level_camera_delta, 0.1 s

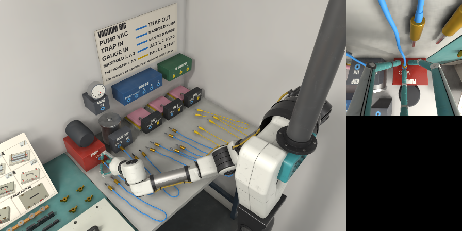R -322 1063 933, -59 53 61, -81 -42 -41, 24, tips 0 -18 200, 16 9 200, -16 9 199. Base. Camera 1101, 0 64 77, 100 0 0

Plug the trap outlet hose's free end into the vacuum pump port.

R505499494500500500499t500500500i500501500m500500500 B500500500
